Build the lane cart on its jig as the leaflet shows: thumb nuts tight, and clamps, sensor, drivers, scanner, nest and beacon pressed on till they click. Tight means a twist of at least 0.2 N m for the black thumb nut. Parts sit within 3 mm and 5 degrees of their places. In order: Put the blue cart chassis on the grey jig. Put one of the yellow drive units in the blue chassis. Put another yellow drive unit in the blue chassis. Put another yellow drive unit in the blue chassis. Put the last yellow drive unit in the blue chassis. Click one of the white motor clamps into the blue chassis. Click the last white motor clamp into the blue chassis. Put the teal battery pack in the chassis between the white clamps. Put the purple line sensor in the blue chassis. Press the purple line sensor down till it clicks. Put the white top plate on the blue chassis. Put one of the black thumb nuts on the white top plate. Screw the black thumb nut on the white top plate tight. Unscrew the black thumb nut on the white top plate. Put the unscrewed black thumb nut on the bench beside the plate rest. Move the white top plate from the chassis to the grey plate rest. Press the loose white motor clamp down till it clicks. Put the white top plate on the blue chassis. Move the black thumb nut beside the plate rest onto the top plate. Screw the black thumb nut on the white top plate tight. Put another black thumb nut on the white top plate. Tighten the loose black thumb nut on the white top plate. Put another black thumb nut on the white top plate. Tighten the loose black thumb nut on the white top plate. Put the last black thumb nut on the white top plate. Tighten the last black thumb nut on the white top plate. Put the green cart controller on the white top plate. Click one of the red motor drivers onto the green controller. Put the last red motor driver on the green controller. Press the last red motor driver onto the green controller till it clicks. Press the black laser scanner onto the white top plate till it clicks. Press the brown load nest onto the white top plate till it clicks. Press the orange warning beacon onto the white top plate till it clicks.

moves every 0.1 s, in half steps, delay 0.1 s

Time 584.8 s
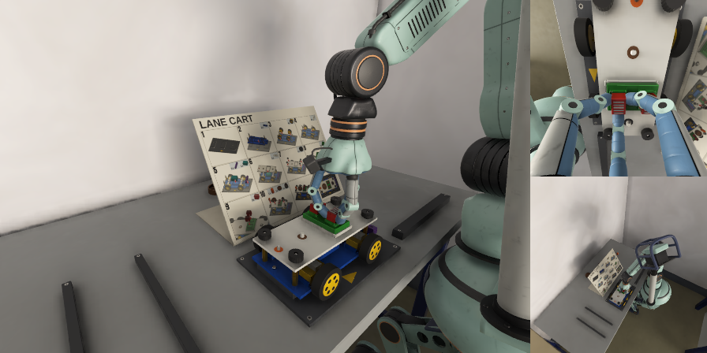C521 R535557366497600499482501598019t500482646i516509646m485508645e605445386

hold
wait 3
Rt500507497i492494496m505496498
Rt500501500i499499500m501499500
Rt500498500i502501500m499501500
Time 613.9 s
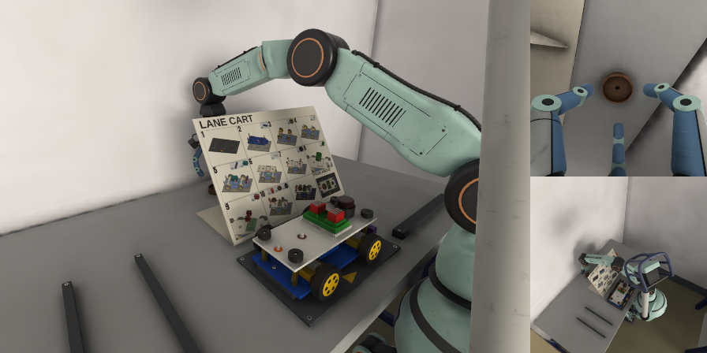C521 R461568451500600500448500585079t500452646i541524647m459524647e528488399

R500542498
R502548498
R502544498
R500532500502500500500
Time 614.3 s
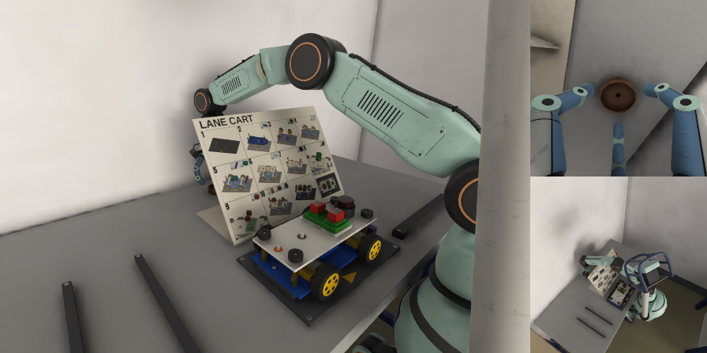C521 R461576451500600500448500585079t500452646i541524647m459524647e527490399

R500520500
R500510500
hold
hold
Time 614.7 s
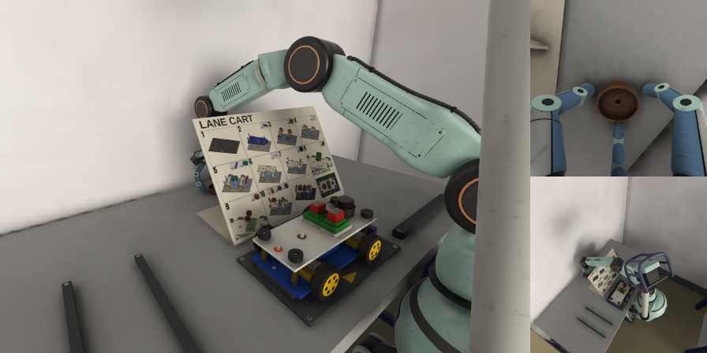C521 R461580451500600500448500585079t500452646i541524647m459524647e526491400

hold
Rt500505500i496497500m504498500
hold
Rt500505500i496497500m504498500
Rt500505500i496498500m504497500
Rt500505500i495498500m504497500
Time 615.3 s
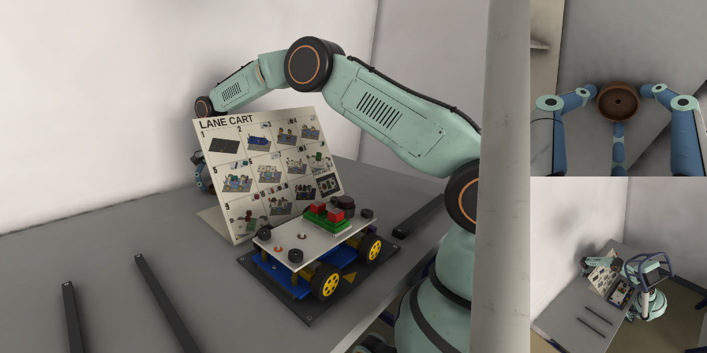C521 R461580451500600500448500585071t500457646i538521647m462522647e526491400

Rt500505500i495498500m504497500
Rt500505500i495497500m505498500
Rt500505500i496497500m505498500
Rt500499500i500499500m501500500
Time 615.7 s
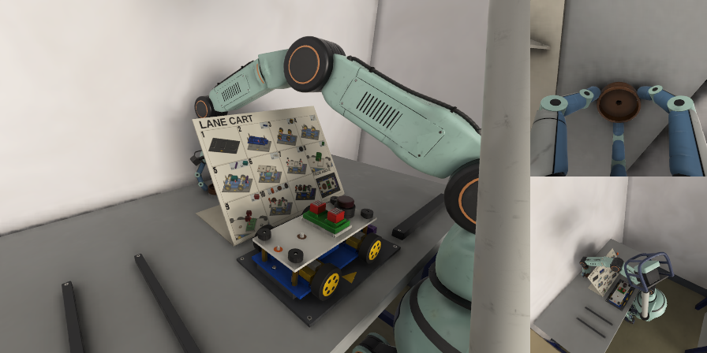C521 R461580451500600500448500585060t500462647i533520647m466519647e526491400

Rt500514496i482489494m518489494
Rt500529488i465480481m534480482
Rt500539480i454474468m545474469
R500486500t500538481i455475469m544475470
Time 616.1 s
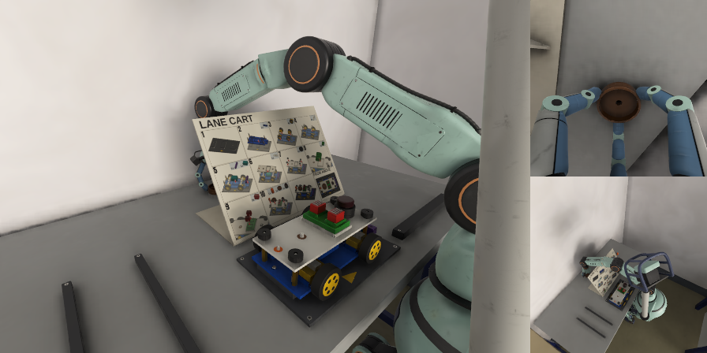C521 R461580451500600500448500585056t500464646i532518646m469518646e526491400

R500460498500498500500t500536482i456475470
R503428495500496500500i456474470
R508398491500494500500
R513382484500494500500
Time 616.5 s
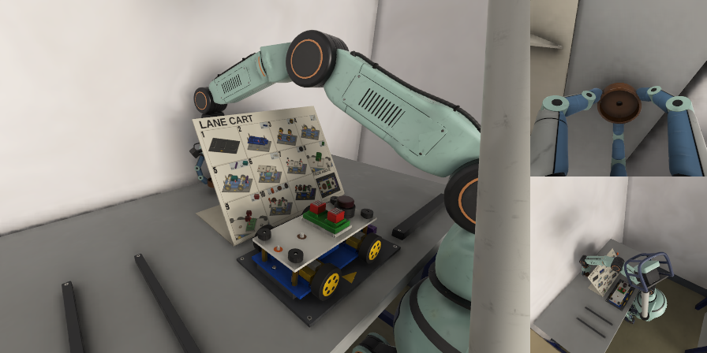C521 R461571450500600501446499584055t500466645i531519646m469518646e528488398

R517376479500492500500
R519374475498492498500
R519374475498492498500
R522376474500492500500
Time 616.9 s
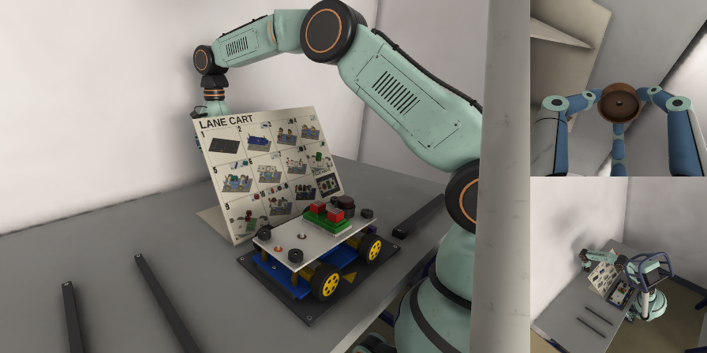C521 R465545446500600501442499581055t500466645i531518646m469518646e534477393

R525376470500492500500
R530378463498492498500
R536386456498490498500
R541406451500490500500
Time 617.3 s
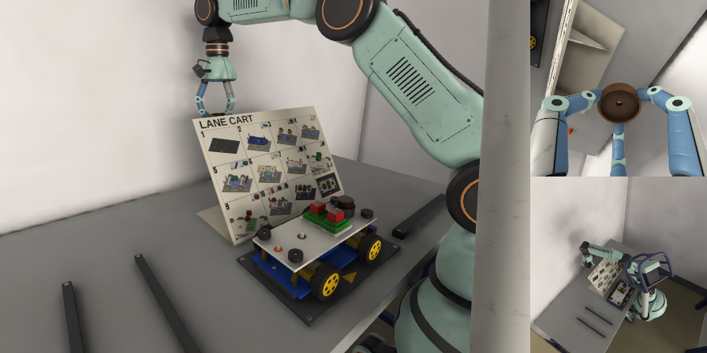C521 R471518439500600501437499578055t500466645i531518646m469518646e539469388

R546432446500492500500
R544462448498494498500
R535486458
R534508454498496500500
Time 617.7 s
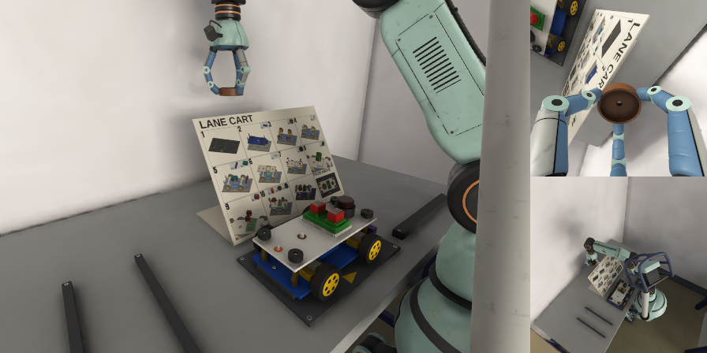C521 R480502428500600501432499573055t500466645i531518646m469518646e550458379

R547524432498494500500
R557536414500492500500
R559550406500492500500
R555562405498492500500
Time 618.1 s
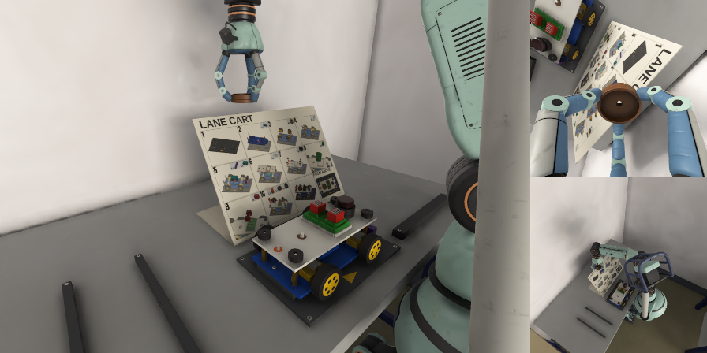C521 R490507414500600501429499570055t500466645i531518646m469518646e564449369

R551568404498492500500
R548570406498492500500
R548572406498492500500
R548576406498492500500t500535483m545476470
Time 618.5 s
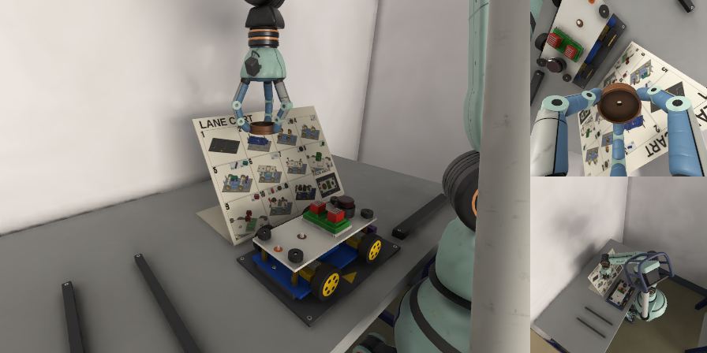C521 R501522393500600501425499566055t500466645i531518646m469518646e580445360

R548576406498492500500
R546574409498492500500
R545578411498492500500
R538576426498492500500
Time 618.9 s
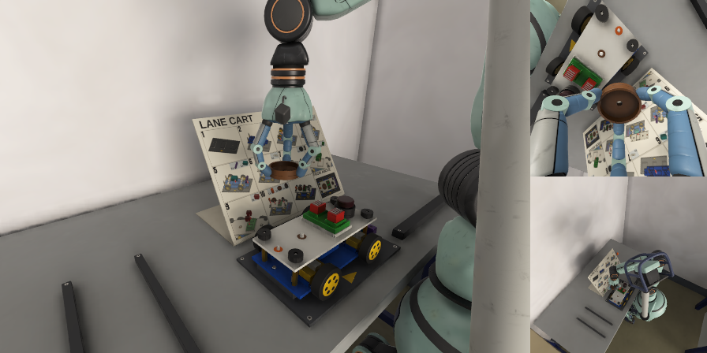C521 R513541370500600501420499561055t500466645i531518646m469518646e593444359

R528570445498494500500
R515556466498496500500i455475470m544475470
R507538485
R503522496
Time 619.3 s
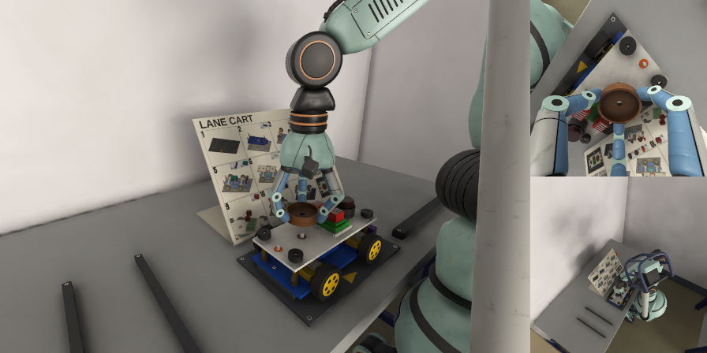C521 R518554360500600501418499557055t500466645i531518646m469518646e591444360

hold
hold
hold
hold
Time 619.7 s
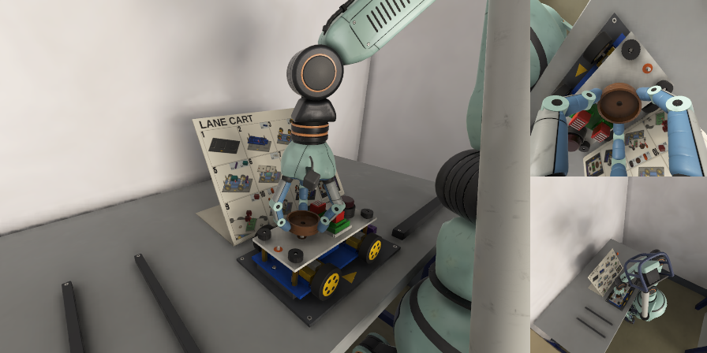C521 R519557359500600501418500557055t500466645i531518646m469518646e589444360

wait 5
R498502498
R499506496
R499508496500498502500
R497508495
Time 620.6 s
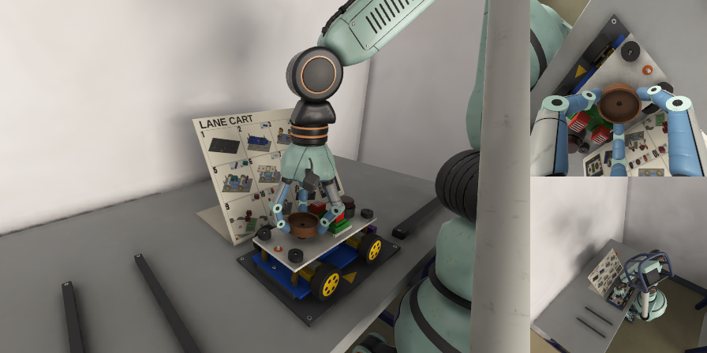C521 R518558359500600501418500557055t500466645i531518646m469518646e589444360

R499506496500500502500i455476470
R498504498
R500506500
R500510502
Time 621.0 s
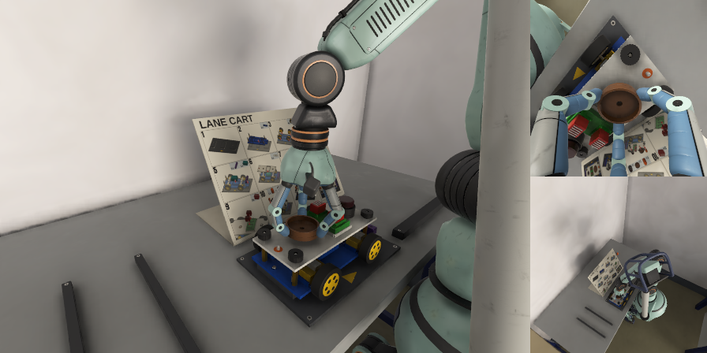C521 R518559358499600500418499557055t500466645i531519646m469518646e588444360

R500512500
R500510500
R500510500
R500512500
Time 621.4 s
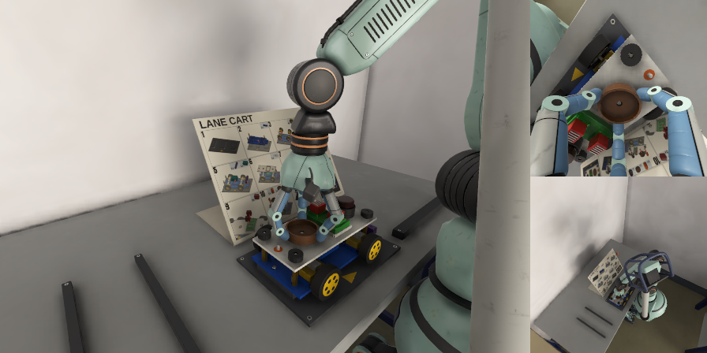C521 R518561358499600500418499557055t500466645i531519646m469518646e586444360

R500514500
R500518500
R500520500i457473471m544475471
R500524500
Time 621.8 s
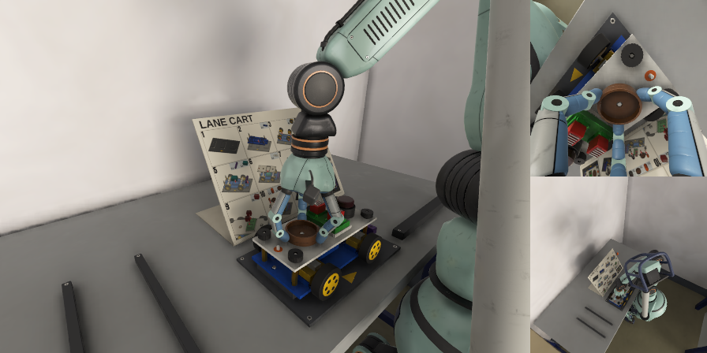C521 R518562358498600500418498557055t500466645i531519646m469518646e586444360

R500528500
R498500500
R500498500
hold
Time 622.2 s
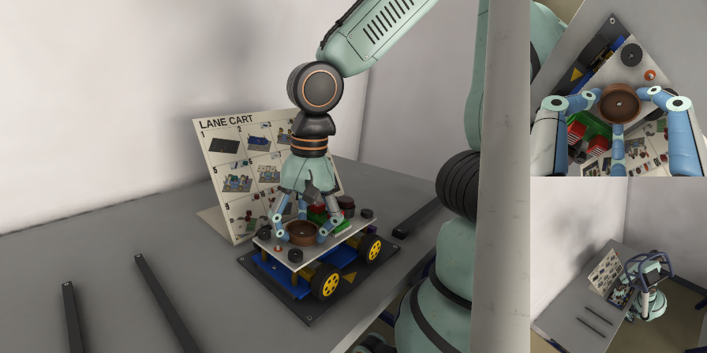C521 R518562358499600500418499557055t500466645i531518646m468517646e586444360

R500502500
hold
hold
R500498500
R502496500
hold
hold
R500498500
R500500500
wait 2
Rt500519494i475485490m525486490
Rt500500499i499500500m501500500
Rt500498500i502501500m498501500
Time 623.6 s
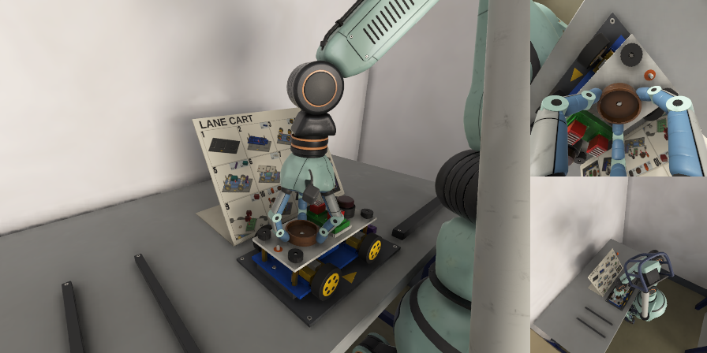C521 R518562358498600500418499557056t500465645i531519646m468517646e586444360

Rt500496500i503502500m497502500
Rt500494500i505502500m495503500
Rt500493501i505502500m495503500
Rt500495501m497502500
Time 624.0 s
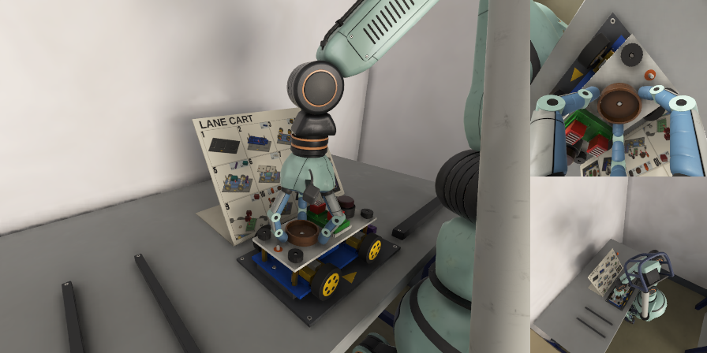C521 R518562358499600500418499557066t500460645i536521646m464520646e586444360

Rt500498501i502501500
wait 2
R500498500
R500494500
R500480500
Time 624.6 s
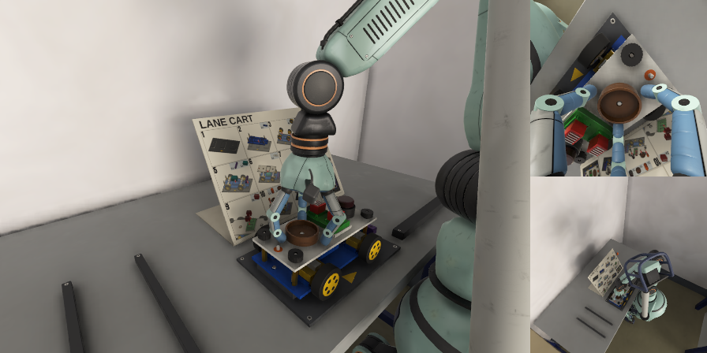C521 R518562358499600500418499557072t500456646i538522646m462521646e586444360

R502456502
R508442518
R518440543500498500500
R530452572
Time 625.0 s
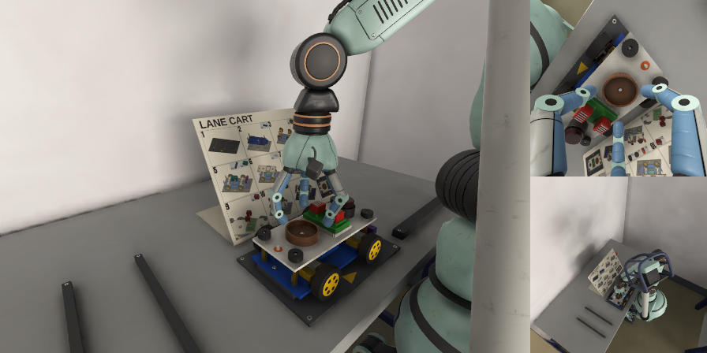C521 R519552361498600500418498557072t500456646i538522646m462521646e593444360

R541468598500498498500
R546482612
R548486614502498498500
R549484618
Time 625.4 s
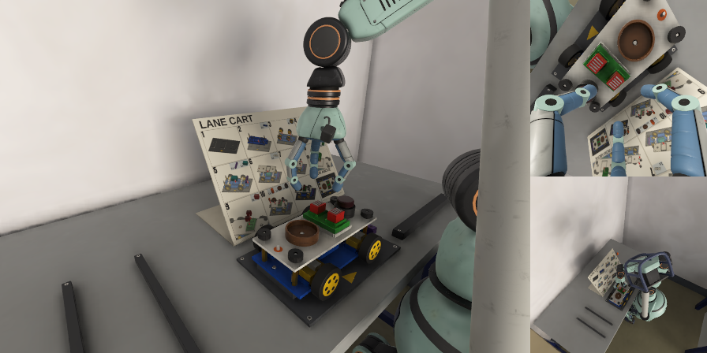C521 R528545382498600499417499555072t500456646i538522646m462521646e600444351

R549484618502498498500
R549486617503498496500
R549486617503498496500
R551486619
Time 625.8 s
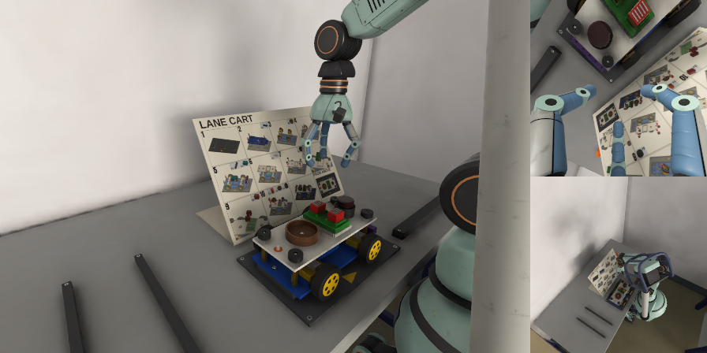C521 R539541408498600499416499554072t500456646i538522646m462521646e591443346

R547486616502498498500
R548486620
R549486618502498498500
R549486617503496496500
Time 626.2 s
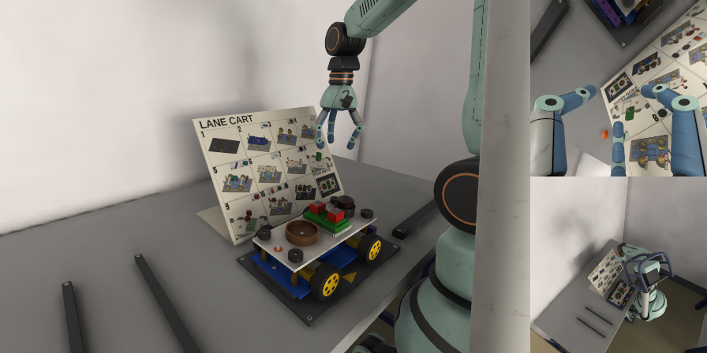C521 R549538433498600499415499553072t500456646i538522646m462521646e580444356

R549486618
R549488617
R549488617502498498500
R545492618
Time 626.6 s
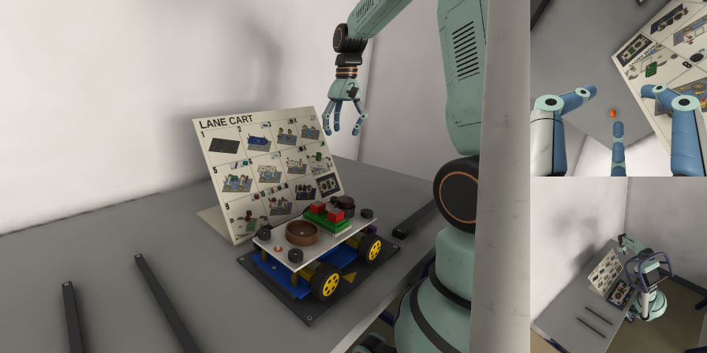C521 R560534458499600499414500551072t500456646i538522646m462521646e575448374

R540504621502498498500
R530528619
R512558607502498498500
R494582589502496498500
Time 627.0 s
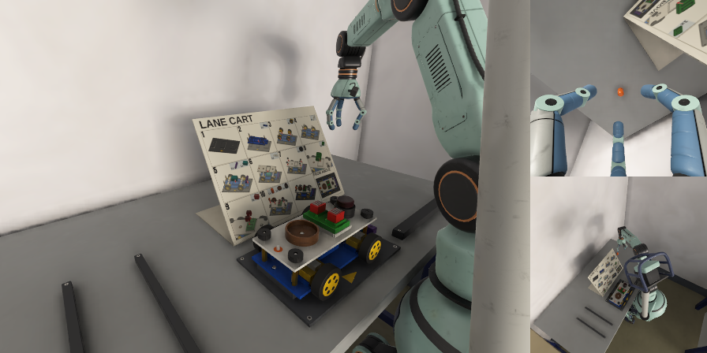C521 R567537483500600500413500550072t500456646i538522646m462521646e575458396

R482602576
R480600555502498500500
R484590536
R490568518
